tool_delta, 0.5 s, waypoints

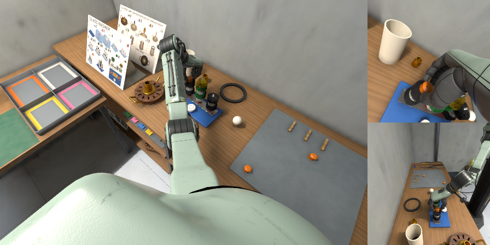R 33 610 704, 0 100 0, 78 0 62, 29, tips 18 31 149, 31 80 150, 8 78 149, -13 50 71. Base. Camera 767, 0 82 57, 100 0 0

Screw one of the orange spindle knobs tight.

R499500500500500412506t501498500i500504500m500504501r500499506
